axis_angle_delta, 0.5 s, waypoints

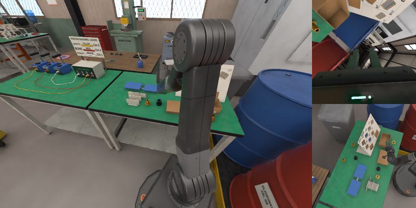R 515 198 258, 73 -64 -25, 61 44 65, 26. Base. Camera -103 51 602, 59 44 -68, 60 -80 0

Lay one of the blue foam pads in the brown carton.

position: 1.3 16.8 -8.1; rotation: 0.64 -0.04 0.77 34.6
